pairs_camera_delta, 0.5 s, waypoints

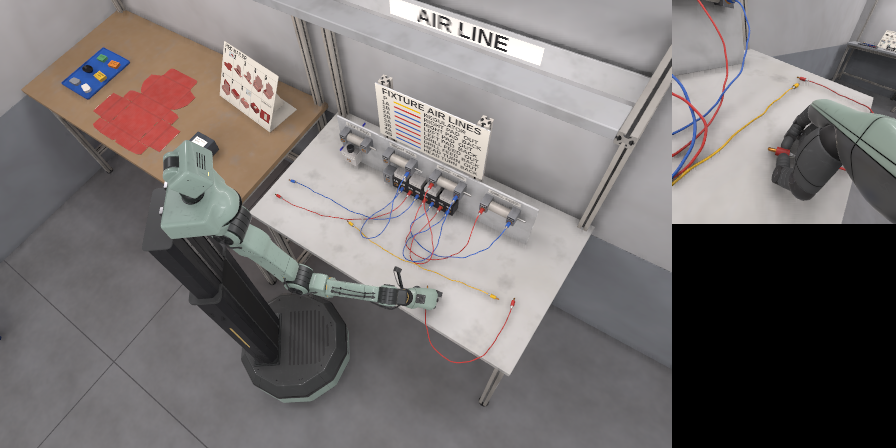R 366 275 2022, 25 7 97, 95 16 -26, 0, tips 23 40 128, 25 67 130, 8 53 78, -13 51 69. Base. Camera 1925, -15 -49 -86

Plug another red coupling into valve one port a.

position x=-3 y=-8 z=-15 grip=-1 thumb thumb_x=+0 thumb_y=+5 thumb_z=-2 index index_x=+0 index_y=-5 index_z=-2 middle middle_x=+0 middle_y=+1 middle_z=-2 ring ring_x=+0 ring_y=+1 ring_z=-2 | base forward=+0 left=+0 turn_left=+0.0
